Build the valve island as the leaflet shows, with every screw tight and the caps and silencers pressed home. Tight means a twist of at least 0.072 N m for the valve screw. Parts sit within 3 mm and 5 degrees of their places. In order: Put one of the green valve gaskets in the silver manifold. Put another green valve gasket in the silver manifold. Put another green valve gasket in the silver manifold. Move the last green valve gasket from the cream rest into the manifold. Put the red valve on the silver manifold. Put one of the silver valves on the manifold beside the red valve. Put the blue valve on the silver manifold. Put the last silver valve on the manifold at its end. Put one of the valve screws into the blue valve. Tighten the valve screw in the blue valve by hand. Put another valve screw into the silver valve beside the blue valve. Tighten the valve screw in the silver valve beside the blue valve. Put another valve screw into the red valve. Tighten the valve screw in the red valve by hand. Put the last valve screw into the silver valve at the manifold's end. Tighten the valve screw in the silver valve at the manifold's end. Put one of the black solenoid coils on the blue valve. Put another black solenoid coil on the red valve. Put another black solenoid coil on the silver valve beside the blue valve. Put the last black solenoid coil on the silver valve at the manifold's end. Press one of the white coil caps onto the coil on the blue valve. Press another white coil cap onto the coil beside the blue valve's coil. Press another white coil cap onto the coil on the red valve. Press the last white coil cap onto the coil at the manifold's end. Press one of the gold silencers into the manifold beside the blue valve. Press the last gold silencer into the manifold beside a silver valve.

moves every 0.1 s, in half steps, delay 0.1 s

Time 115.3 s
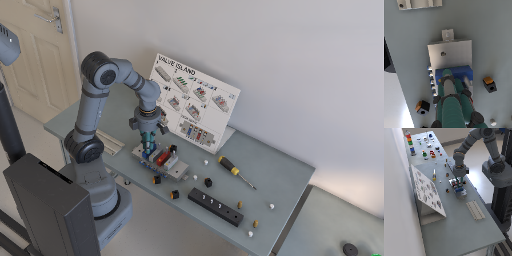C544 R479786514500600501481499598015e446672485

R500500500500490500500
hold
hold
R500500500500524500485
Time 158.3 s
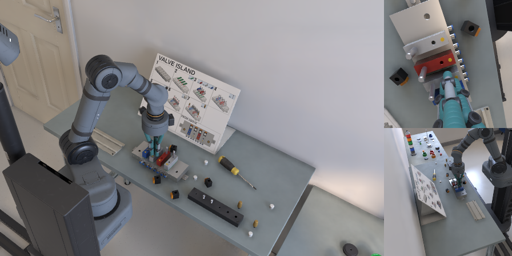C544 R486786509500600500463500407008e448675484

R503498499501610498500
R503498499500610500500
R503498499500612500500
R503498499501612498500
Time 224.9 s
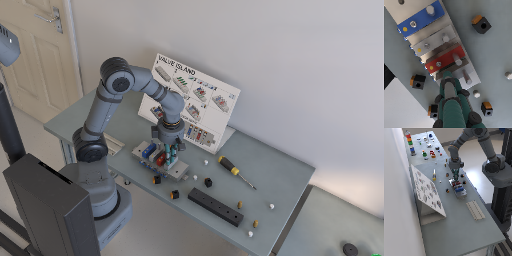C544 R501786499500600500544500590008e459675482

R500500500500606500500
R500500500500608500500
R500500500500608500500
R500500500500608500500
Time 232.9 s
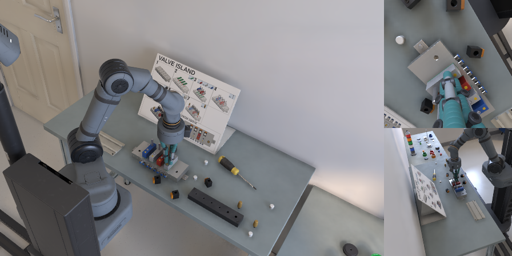C544 R501786499500600500444500417008e458676482

R501498498500610500500
R500498500500610500500
R500498500500610500500
R500498500500610500500
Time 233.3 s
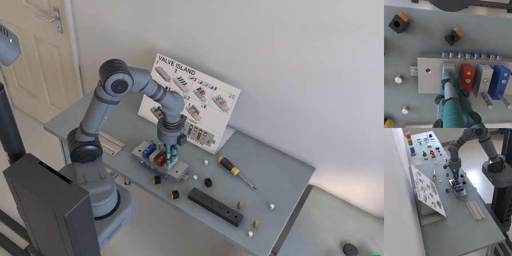C544 R501786499500600500400501496008e458676482

R500498500500612500500e495506496
R500498500500612500500
R500498500499606497500
R500498500498588499500
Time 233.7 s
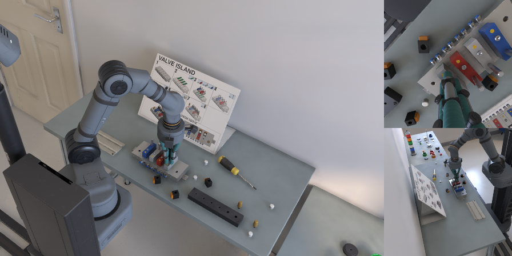C544 R501786499500600500423500564008e457677481

R500498500500560500510
R500498500502510501507
R500500500500462500500
R500500500500424500500
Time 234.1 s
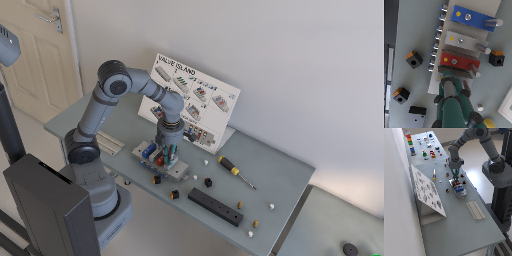C544 R501786499501600500455500590015e457677481

R500500500500402500500
R500500500500392500500
R500502500500388500500
R500500500500388500500
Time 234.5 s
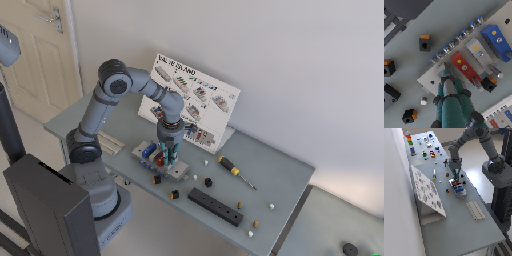C544 R501786499501600500409501542015e457676481

R500500500500390500500
R500500500500390500500e499504502
R498500499500390500500
R498500499500390500500
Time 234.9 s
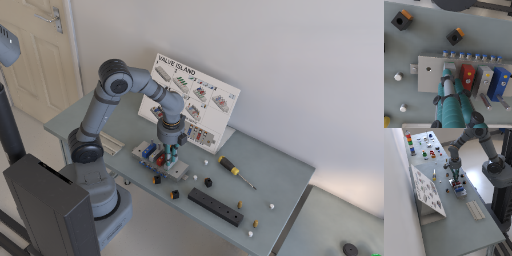C544 R502786499501600500408501461015e457676481

R502500501500388500500
R502500501497388501500
R500500500500390500500
R498500499500390500500
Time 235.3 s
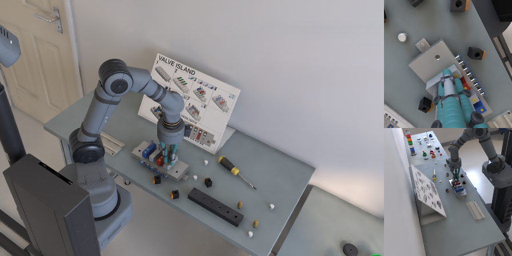C544 R502786499501600500468500405015e458676482

R501500498500390500500
R500500500499390502500e501504503
R500500500499388502500
R498500499500390500500
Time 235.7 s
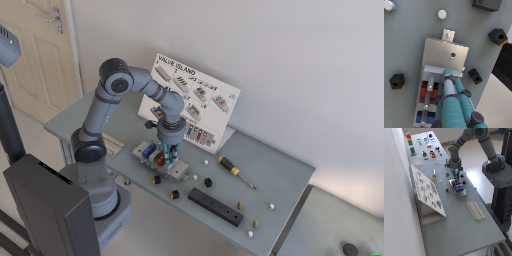C544 R502786499501600500548500412015e458676482

R502500501500390500500
R502500501500390500500
R500500500500388500500
R498500499500388500500
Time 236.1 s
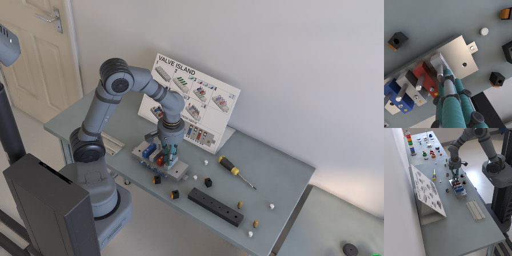C544 R502786499501600500597499476015e458675482

R500500500500390500500
R500500500500390500500
R500500500500390500500
R500500500500390500500e500502500
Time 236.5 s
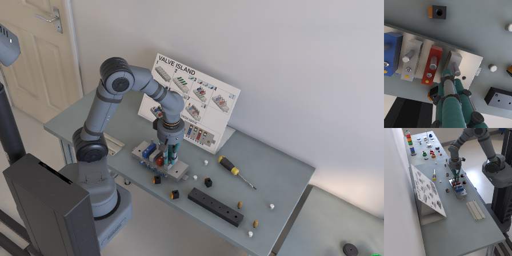C544 R501786499501600500582499557015e459674482

R500500500498394499500
R500500500498412499500
R500500500500436500500
R500500500500466500500
